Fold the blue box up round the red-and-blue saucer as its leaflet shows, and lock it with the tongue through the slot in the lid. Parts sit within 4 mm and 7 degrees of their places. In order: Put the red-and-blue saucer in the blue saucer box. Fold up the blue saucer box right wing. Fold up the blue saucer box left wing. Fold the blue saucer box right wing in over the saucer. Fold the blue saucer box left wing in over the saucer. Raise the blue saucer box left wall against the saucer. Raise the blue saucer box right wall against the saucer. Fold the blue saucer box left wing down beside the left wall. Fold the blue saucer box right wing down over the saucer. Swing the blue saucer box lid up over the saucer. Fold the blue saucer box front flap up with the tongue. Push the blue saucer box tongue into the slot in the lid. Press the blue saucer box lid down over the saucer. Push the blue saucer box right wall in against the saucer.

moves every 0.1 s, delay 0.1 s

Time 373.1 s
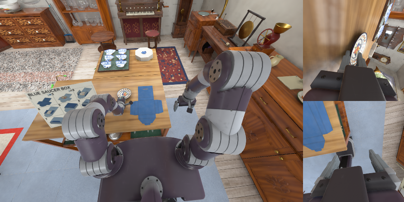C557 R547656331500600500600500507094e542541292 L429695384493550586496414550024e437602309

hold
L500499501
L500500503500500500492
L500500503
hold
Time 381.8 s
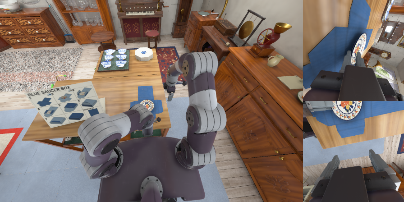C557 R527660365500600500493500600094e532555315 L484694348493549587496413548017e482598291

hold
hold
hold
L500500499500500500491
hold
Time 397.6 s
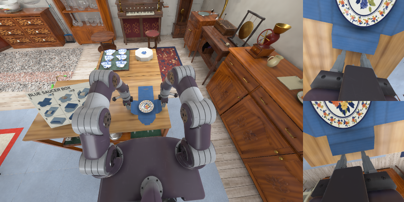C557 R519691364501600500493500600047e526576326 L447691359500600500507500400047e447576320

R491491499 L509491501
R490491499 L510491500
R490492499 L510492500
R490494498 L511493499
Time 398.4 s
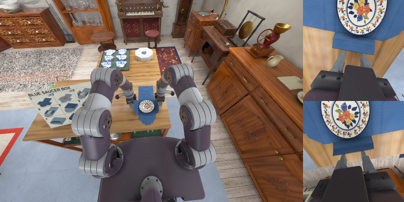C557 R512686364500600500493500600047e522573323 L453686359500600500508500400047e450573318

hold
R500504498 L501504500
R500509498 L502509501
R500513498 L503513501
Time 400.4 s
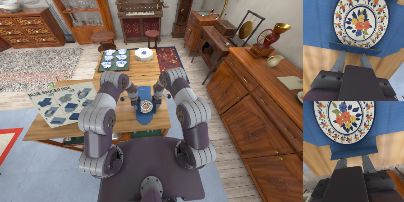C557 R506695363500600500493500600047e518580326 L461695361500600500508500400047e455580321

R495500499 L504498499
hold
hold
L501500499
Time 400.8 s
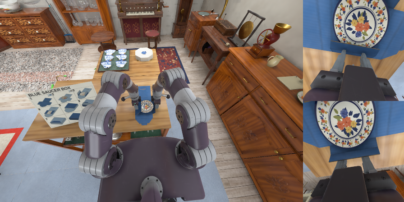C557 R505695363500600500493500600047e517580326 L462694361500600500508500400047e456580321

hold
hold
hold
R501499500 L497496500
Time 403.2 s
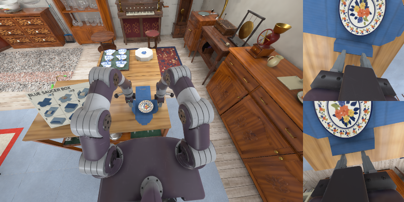C557 R512692364500600500493500600047e522578326 L452684360500600500508500400047e449572318

R500509500 L505509500
R500510500 L505512500
R500509500 L504514500
R500508500 L504511500
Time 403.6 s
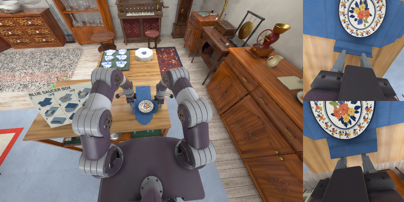C556 R512696365500600500493500600047e521581328 L454687361500600500508500400047e451574319

R500507499 L504509499
R500505499 L503506499
L501503499
R500500499
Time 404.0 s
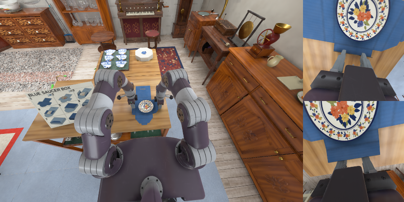C557 R512699365500600500493500600047e521583328 L455690361500600500508500400047e451576320

hold
hold
L502503499
L504506499
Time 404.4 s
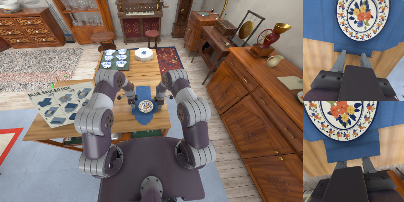C557 R512699365500600500493500600047e521583328 L455690361500600500508500400047e451577320

L505507500
L505507500
L505506500
L504505499
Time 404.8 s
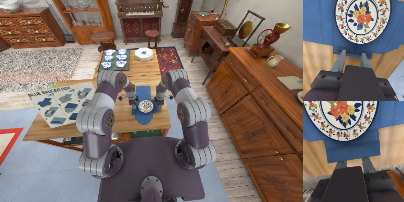C557 R512699365500600500493500600047e521583328 L457693361500600500508500400047e453579321

L503504499
L503503499
hold
hold
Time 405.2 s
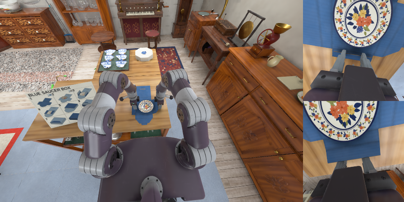C557 R512699364500600500493500600047e521583328 L459695361500600500508500400047e454580321

hold
L498496498
L497491498
L497487499
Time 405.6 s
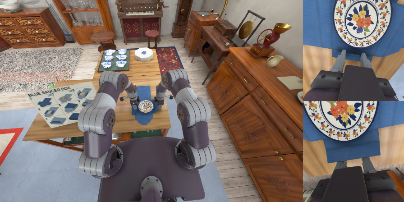C557 R512699364500600500493500600047e521583328 L458694361500600500508500400047e453579321

L496486499
L494485500
L491484499
L486485499
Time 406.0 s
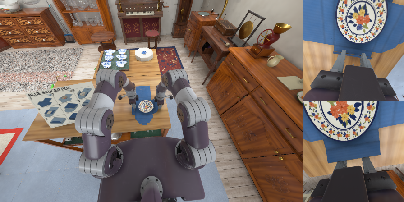C557 R512699364500600500493500600047e521583328 L456688361500600500508500400047e451574319

L481487498
L477492497
L477498497
L485500497
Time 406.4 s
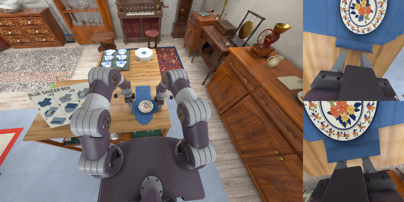C557 R512699364500600500493500600047e521583328 L448684360500600500508500400047e446571318

L494500498
hold
hold
R498501499 L500509500
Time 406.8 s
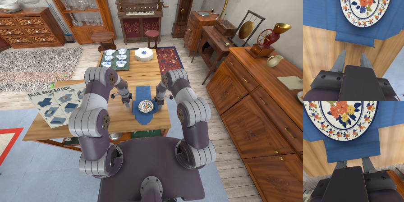C557 R512699364500600500493500600047e521583328 L446684360500600500508500400047e445571318

R496502499 L500520500
R494503499 L500526500
R493502499 L501525501
R493500498 L502522500
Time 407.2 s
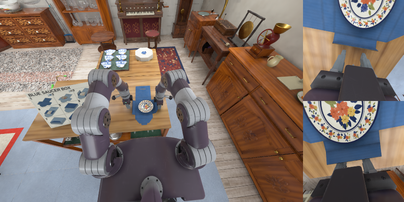C557 R510700364500600500493500600047e520584328 L446693360500600499508499400047e445579321

R493499498 L503518499
R493499498 L503512499
R494499499 L503507499
R495499499 L503502499
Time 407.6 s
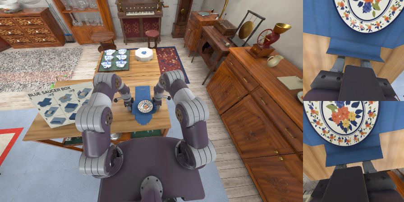C557 R507701364500600500493500600047e518584328 L447700361500600500508500400047e446583323

R497499499 L503501498
L503499498
L504498499
R500499499 L504497500
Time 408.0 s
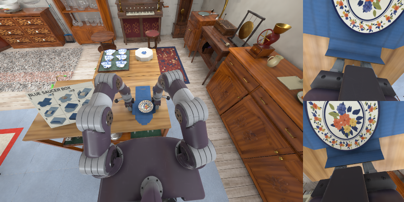C557 R506700364500600500493500600047e517584328 L448700360500600500508500400047e447583323

L504496500
L505496499
L506496499
L506497499
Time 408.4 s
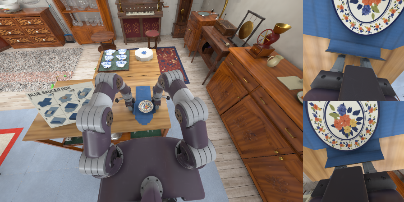C557 R506700364500600500493500600047e517584328 L449699360500600500508500400047e448582323

L505498499
L505499499
L505500499
L506502500
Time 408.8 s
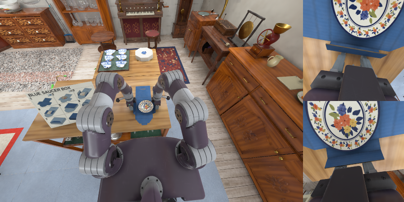C557 R506700364500600500493500600047e517584328 L451698360500600500508500400047e449582323

L506504501
L505504500
L504504500
L504503499
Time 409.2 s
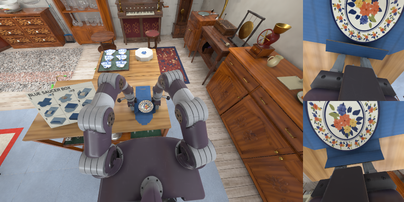C557 R506700364500600500493500600047e517584328 L453700361500600500508500400047e450584323

hold
hold
hold
R498498499
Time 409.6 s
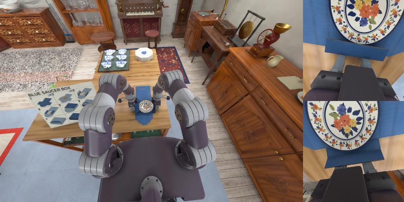C557 R506700364500600500493500600047e517584328 L454700361500600500508500400047e451584323

R497497499
R497496499
R497496499
R496496499
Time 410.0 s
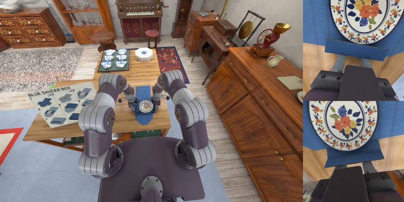C557 R505699364500600500493500600047e517584327 L454700361500600500508500400047e451584323

R496496499
R496496499
R496496499 L501499499
R496496499
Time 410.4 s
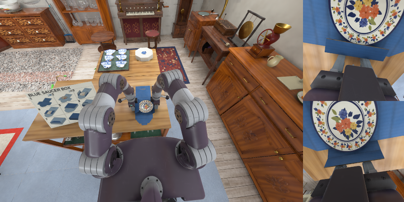C557 R503698364500600500493500600047e516583327 L454700361500600500508500400047e451584323

R496496499
R496496499
R497497499
R497497500
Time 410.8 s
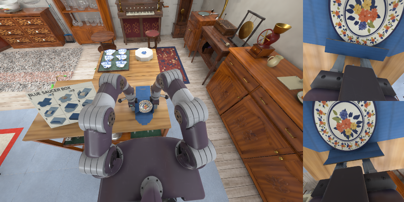C557 R502697364500600500493500600047e515582326 L454700361500600500508500400047e451584323

R497497500
R496498499
R495498499
R495498499
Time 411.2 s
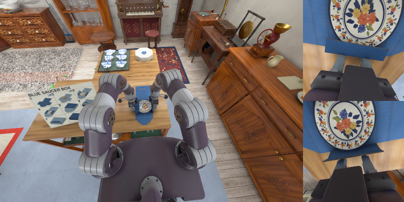C557 R501696364500600500493500600047e514582326 L454700361500600500508500400047e451584323

R496499499
R497499499
R498499499
hold
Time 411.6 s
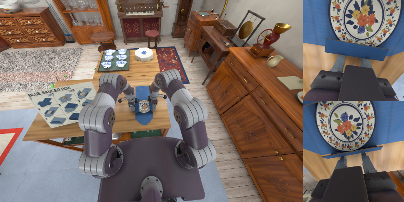C557 R499696364500600500492500600047e514582326 L454700361500600500508500400047e451584323

hold
R498499499
R496499499
R496499499
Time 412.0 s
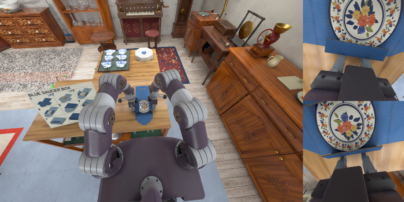C557 R499696364500600500492500600047e513582325 L454700361500600500508500400047e451584323

R496499499
R496499499
R496499498
hold
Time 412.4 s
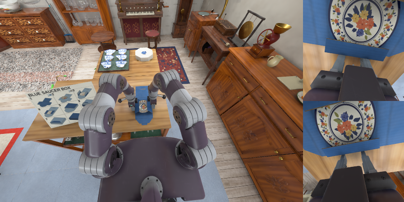C557 R497696364500600500493500600047e512582325 L454700361500600500508500400047e451584323

hold
hold
R503499499 L497498498
R507498499 L493497498
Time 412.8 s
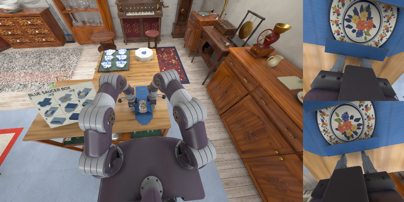C557 R497696363500600500493500600047e512582325 L454700361500600500508500400047e451584323

R512498500 L490493497
R514497500 L490490497
R514492501 L490484498
R513486501 L491479498
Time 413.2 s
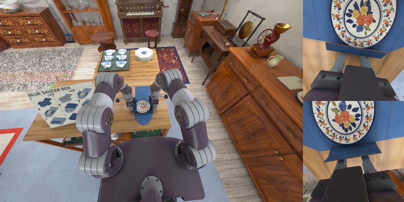C557 R502695364500600500493500600047e516580325 L449697360500600500508500400047e448580322

R508477499 L494471499
R502469498 L499465499
R494464498 L506462500
R488466498 L512466501
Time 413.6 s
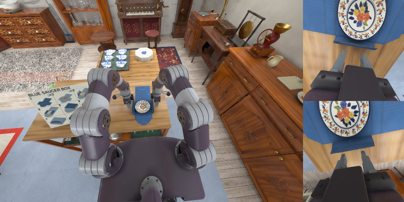C557 R503683364500600501493499600047e518572322 L449683360500600500508500400047e447571317

R490478499 L510478501
R496491499
hold
hold
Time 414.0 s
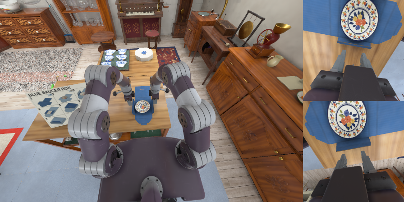C557 R501678364500600500493500600047e517568320 L451678361500600500508500400047e449568315

L511505499
L521511499
L525514500
L522515500
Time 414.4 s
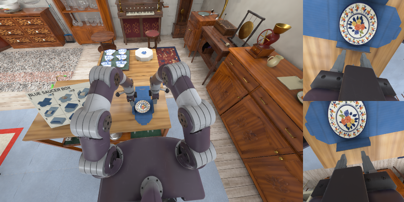C557 R501677364500600500493500600047e517568320 L458682361500600500508500400047e453571317

L514518500
L505520498
L496513499
L490506498
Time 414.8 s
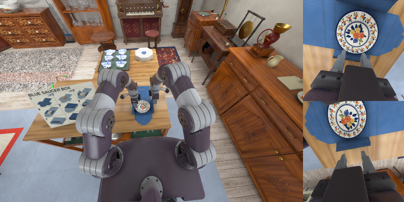C557 R501678364500600500493500600047e517568319 L461689361500600500508500400047e455576319

L487502498
L486503498
L487504498
R499500499500500500496 L487505498
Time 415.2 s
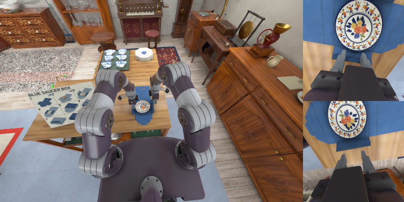C557 R501678364500600500493500600047e517568320 L455691360500600500508500400047e451577320

R493501498 L487507498
R486502497500500500495 L486509498
R479504496 L488510497
R475505496500500500496 L489509497
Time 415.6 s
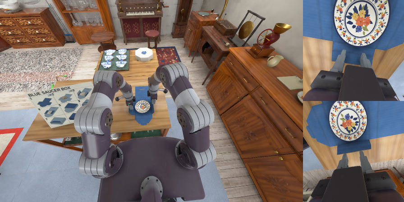C557 R495679363500600500493500600038e514570319 L450695360500600500508500400047e448579321

R473506497 L491509498
R471506498500500501496 L493510498
R470510497 L495509499
R472514496 L497508499
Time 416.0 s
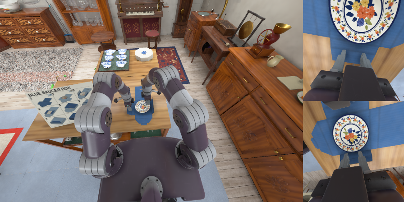C557 R484682362500600500493500600030e507575320 L447699359500600500508500400047e446582323

R476518496 L499506500
R481520496 L500504500
R490513497
R497505498501500500503
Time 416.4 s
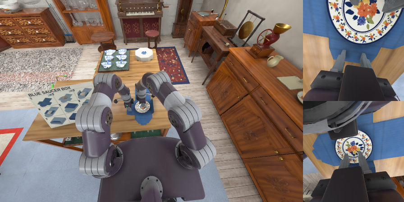C556 R476689361500600500493500600030e501582321 L446700360500600500508500400047e446584324

hold
R500499500500500501495
hold
R501499500500500500500
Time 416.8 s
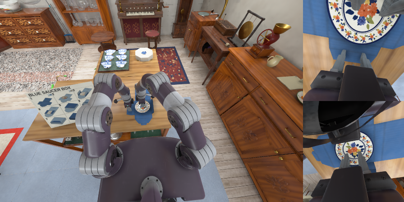C556 R475690361499600500493500600028e501582321 L446700360500600500508500400047e446584324

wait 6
R501500500
hold
hold
hold
R498507500
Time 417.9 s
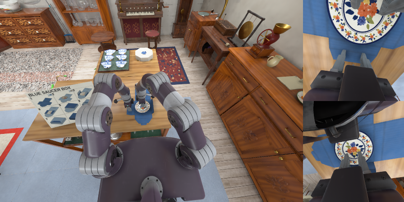C556 R476690361500600500493500600028e501582321 L446700360500600500508500400047e446584324

R496515500
R496518500
R498515499
R499511499
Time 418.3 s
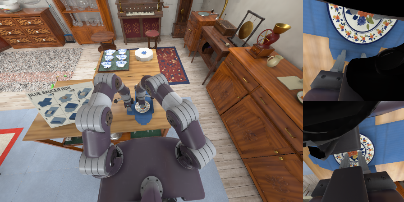C556 R474696362500600500493500600028e500587322 L446700360500600500508500400047e446584323

R500508499
R500506500
R500504501
R500503500
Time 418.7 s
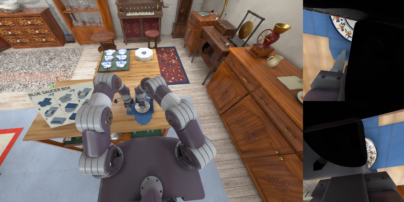C556 R474699362500600500493500600028e499589323 L446700360500600500508500400047e446584324

hold
R500503500
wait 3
R501503501
hold
R502503502
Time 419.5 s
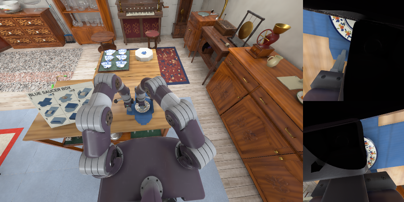C556 R474699362500600500493500600028e499590324 L446700360500600500508500400047e446584324

R503503501
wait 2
R502502498
hold
R503501498
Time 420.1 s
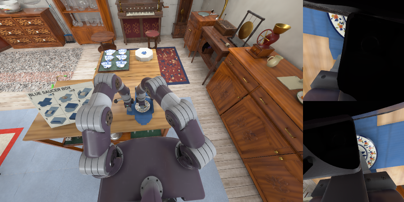C556 R474699362500600500493500600028e500589323 L446700360500600500508500400047e446584324

hold
R502501498
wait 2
R502501498
hold
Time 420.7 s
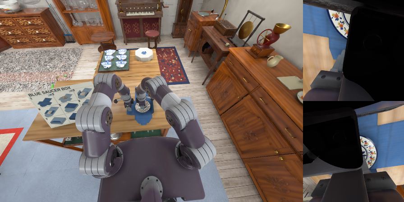C556 R475699362500600500493500600028e500589323 L446700360500600500508500400047e446584324

R503500497
hold
hold
hold
